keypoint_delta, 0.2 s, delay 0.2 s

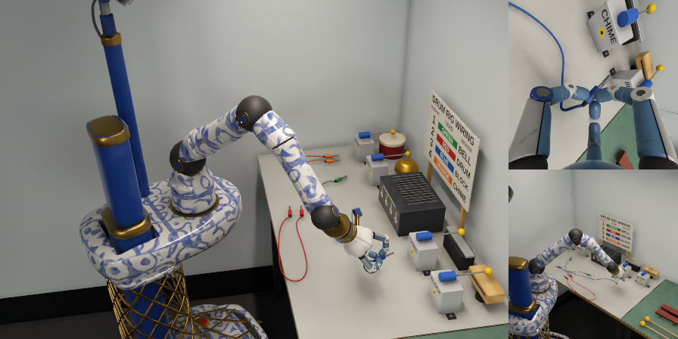R 288 1078 1226, 64 75 17, 57 -31 -76, 11, tips 0 -15 133, 10 6 132, -11 9 133. Base. Camera 1188, -3 53 85, 100 6 0

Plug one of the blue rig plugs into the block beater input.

R550529461514498466500500468t500502499i500500500m501498499 B500500500
